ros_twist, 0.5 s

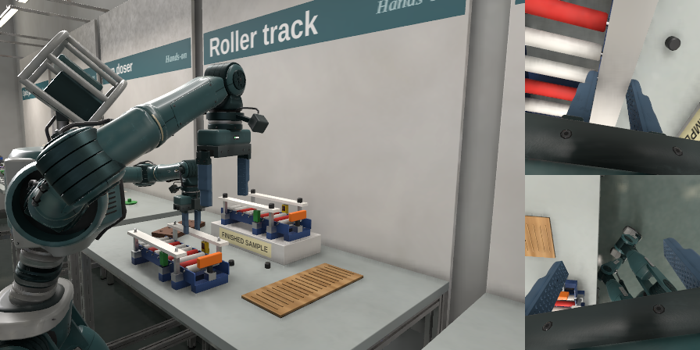R 358 -360 340, 0 0 -100, -73 -68 0, 110. L 368 227 115, 0 0 -100, 90 43 0, 33. Base. Camera 206 -1051 468, 31 94 -13, 95 -31 1

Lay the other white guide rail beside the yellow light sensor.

right_twist: {linear: {x: 0.000, y: 0.000, z: 0.000}, angular: {x: 0.00, y: 0.00, z: 0.00}}
right_gripper: {position: 0.110}
left_twist: {linear: {x: 0.000, y: 0.000, z: 0.000}, angular: {x: 0.00, y: 0.00, z: 0.00}}
left_gripper: {position: 0.048}
cmd_vel: {linear: {x: 0.000, y: 0.000}, angular: {z: 0.000}}
